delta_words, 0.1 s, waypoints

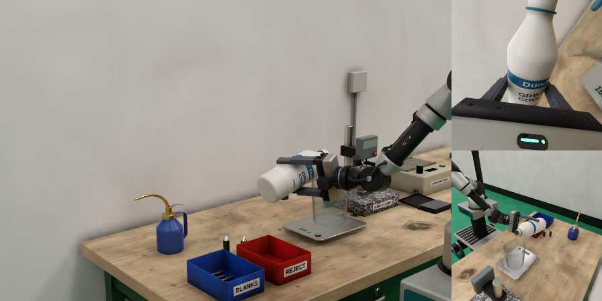R 162 493 1762, -83 9 55, 21 96 16, 84. Camera 689, 0 23 97, 100 2 0

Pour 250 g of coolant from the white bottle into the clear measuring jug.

R left 1 up 3 near 1 tipnear 1 tipleft 1 close 10
